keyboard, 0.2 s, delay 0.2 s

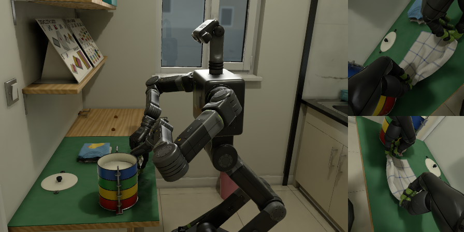R -145 641 1338, 1 100 -4, -61 -3 -79, 0, tips 15 39 123, 19 51 125, 5 46 125, -12 47 122, -28 49 109. L -133 639 1183, 2 100 -8, 99 -3 -13, 0, tips 14 -39 125, 21 -50 126, 3 -47 125, -13 -47 121, -28 -49 110. Base. Camera 700, 1 31 95, 100 -3 0

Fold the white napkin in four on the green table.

R> a3 r12 w2 k1 q1 L> a1 r12 w1 k2 e3 l1
